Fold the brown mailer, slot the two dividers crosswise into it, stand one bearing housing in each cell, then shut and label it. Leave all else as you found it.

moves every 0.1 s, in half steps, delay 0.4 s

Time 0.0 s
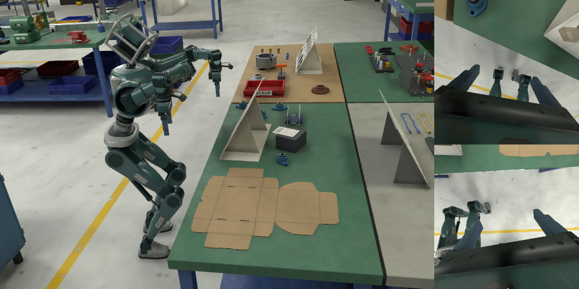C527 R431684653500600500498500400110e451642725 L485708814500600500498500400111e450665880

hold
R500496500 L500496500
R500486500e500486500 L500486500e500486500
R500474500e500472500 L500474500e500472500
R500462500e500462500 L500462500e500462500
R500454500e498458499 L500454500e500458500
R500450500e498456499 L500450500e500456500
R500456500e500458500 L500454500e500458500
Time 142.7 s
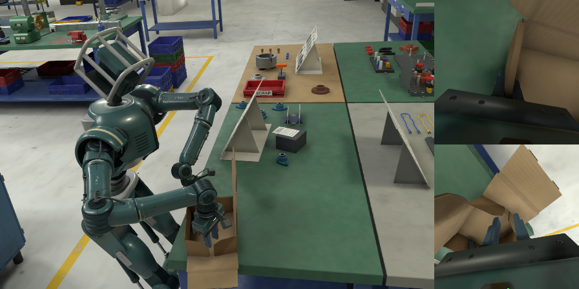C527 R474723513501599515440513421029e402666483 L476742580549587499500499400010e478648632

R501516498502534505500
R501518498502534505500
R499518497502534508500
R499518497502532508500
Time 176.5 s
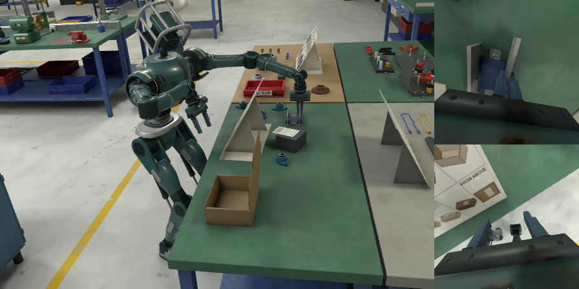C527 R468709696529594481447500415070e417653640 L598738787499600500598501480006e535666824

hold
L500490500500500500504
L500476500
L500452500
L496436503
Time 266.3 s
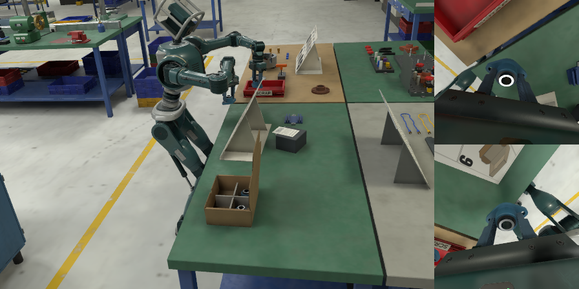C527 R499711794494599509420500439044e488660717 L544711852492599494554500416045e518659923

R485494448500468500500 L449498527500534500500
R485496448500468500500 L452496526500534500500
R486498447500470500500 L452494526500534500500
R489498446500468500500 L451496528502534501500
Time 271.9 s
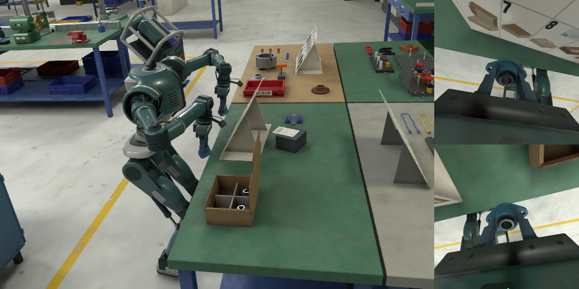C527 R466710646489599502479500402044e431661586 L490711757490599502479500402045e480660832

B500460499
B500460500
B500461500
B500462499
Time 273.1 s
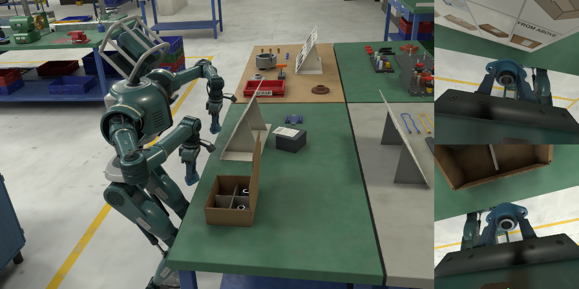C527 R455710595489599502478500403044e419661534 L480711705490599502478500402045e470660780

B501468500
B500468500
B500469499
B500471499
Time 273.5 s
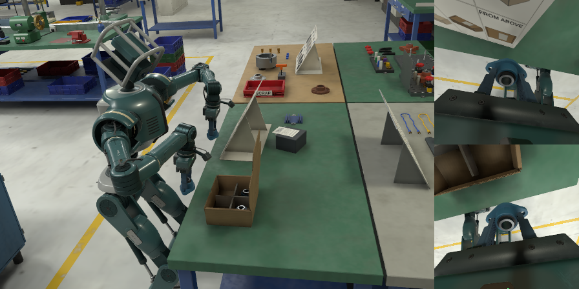C527 R451710580489599502477500403044e415661519 L476711690490599502478500403045e467660764

B500472499
B500473499
B501474500
B501476500
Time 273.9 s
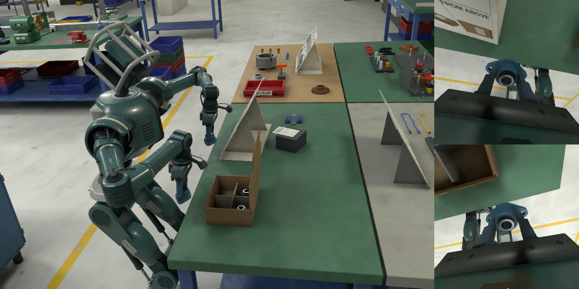C527 R448710566489599502477500403044e412661505 L473711676490599502478500403045e464660751

B500477499
B500478499
B500479500
B500481500
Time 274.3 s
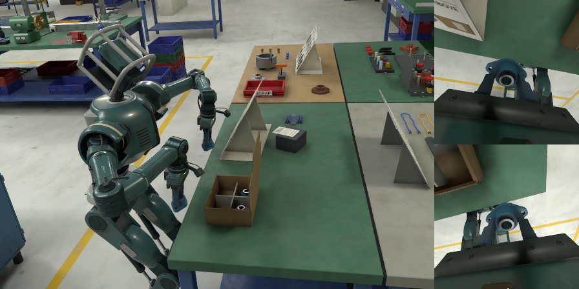C527 R445710554489599502477500403044e409661493 L471711665490599502477500403045e462660739

B500482499
B500484499
B500485500
B500487500
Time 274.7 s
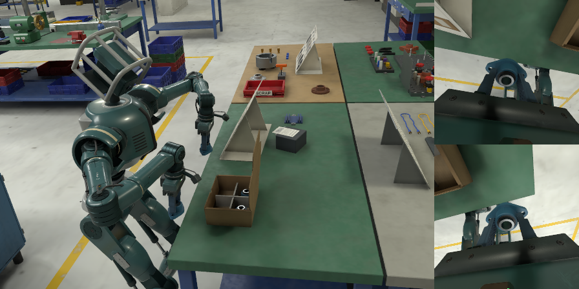C527 R443710545489599502477500403044e406661484 L469711655490599502477500403045e460660729

B500488500
B500490500
B500491500
B500493500
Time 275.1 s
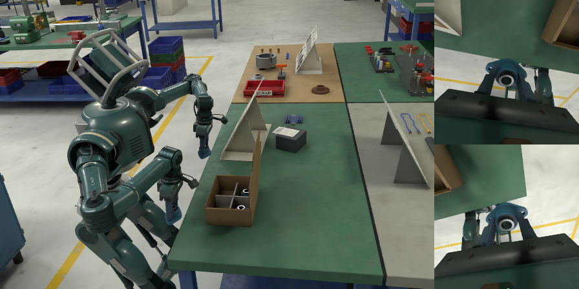C527 R441710538489599502477500403044e404661476 L467711648490599502477500403045e458660722

B500494500
B500496500
B500497500
hold
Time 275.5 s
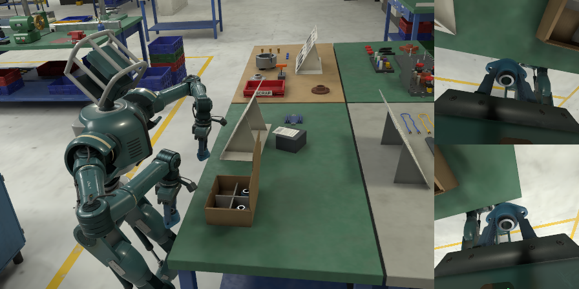C527 R440710534489599502477500403044e403661472 L466711644490599502477500403045e457660717

hold
hold
L518502471
L535508440
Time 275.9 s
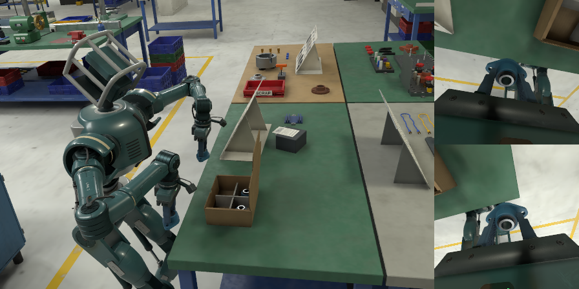C527 R440710532489599502477500403044e403661470 L466711642490599502477500403045e456660715

L540508426
L537506429
L534506430
L536506431
L539510433
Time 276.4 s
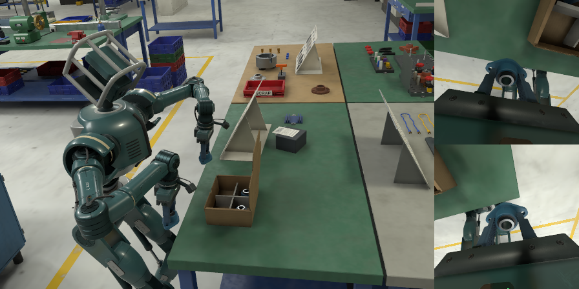C527 R440710532489599502477500403044e403661470 L470712636489599502477500403045e463661709

L539514437
L531514451
L524514465501500498500
L519514469
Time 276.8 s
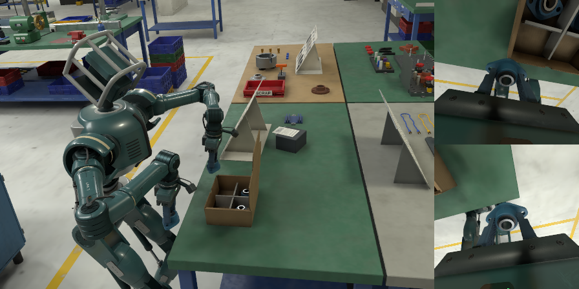C527 R440710532489599502477500403044e403661470 L478714620489599502477500403045e474662694

L516514470
L510508482
hold
hold
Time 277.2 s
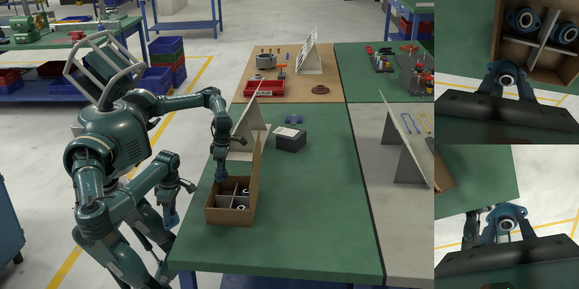C527 R440710532489599502477500403044e403661470 L485718609490599503477500403045e479664682

hold
hold
L503504499e501496498
L505514496e501500498
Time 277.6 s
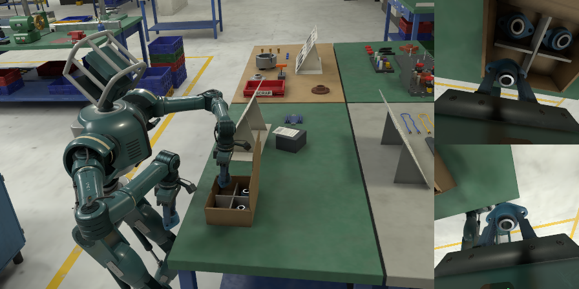C527 R440710532489599502477500403044e403661470 L487720605490599503477501403045e481665678

L505518496
L502518496
L503524499
L502530501
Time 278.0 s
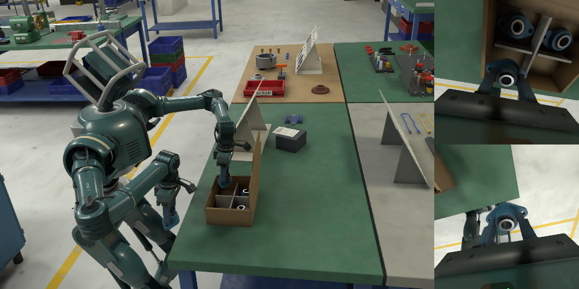C527 R440710532489599502477500403044e403661470 L488721605490599503477500403045e481665678

L502534501
L500532500
L500530500
L499528497
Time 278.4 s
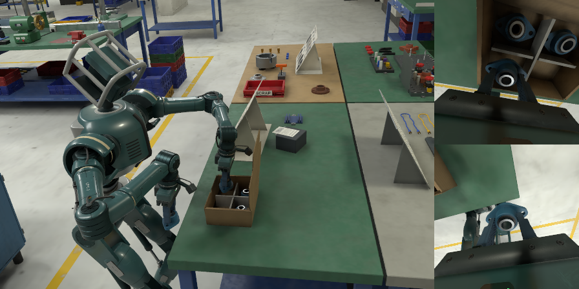C527 R440710532489599502477500403044e403661470 L489727604490599503477501403045e481667677

L499522497
L498516499
L499512502
L501510503
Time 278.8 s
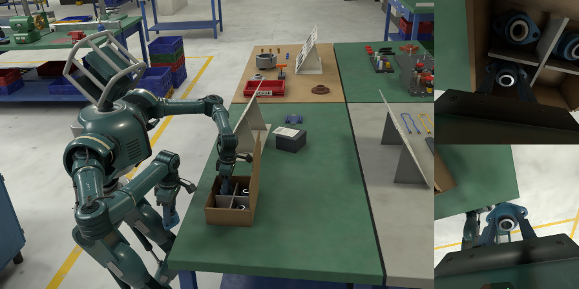C527 R440710532489599502477500403044e403661470 L489735604490599503477500403045e480671677

L502506501
hold
hold
hold
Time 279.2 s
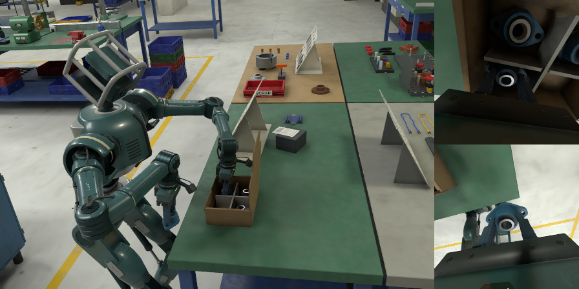C527 R440710532489599502477500403044e403661470 L489739604490599503477500403045e480673676

L497500501500500500514
L497500501500500500513
hold
hold
L500488500
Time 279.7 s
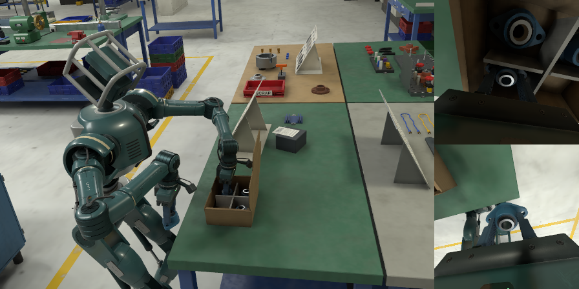C527 R440710532489599502477500403044e403661470 L489740604490599503477500403045e480674676

L502466501
L502450501
L500444500
L500444500
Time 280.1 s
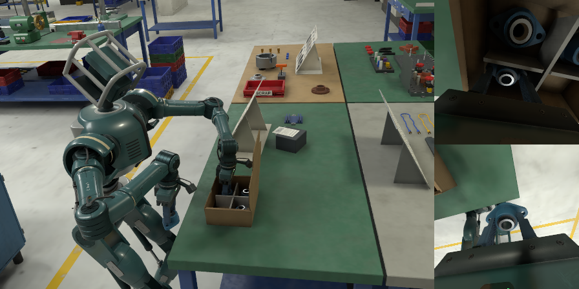C527 R440710532489599502477500403044e403661470 L489740604490599503477500403058e480674676

L502444496
L504444505500492500496
L504440523500478496500
L503438536501470494494
